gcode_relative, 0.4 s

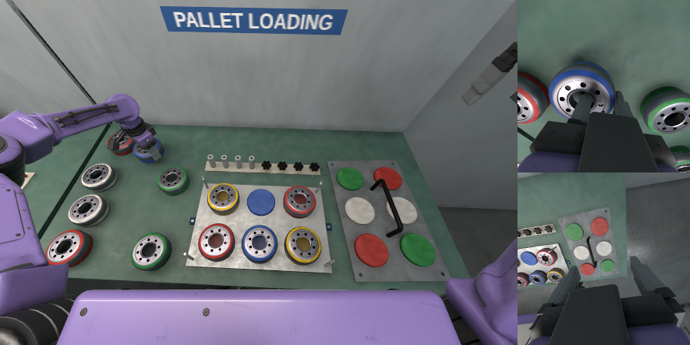R 477 -489 384, 0 0 -100, 0 -100 0, 94. L 597 404 41, 0 0 -100, -64 -77 1, 40. Base. Head 0 57. Camera 122 2 647, 54 0 -84, 0 -100 0

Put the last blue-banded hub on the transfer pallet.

T2 G91 G1 X-1.8 Y-0.7 Z25.5 A0.0 B0.0 C0.0 S27.5
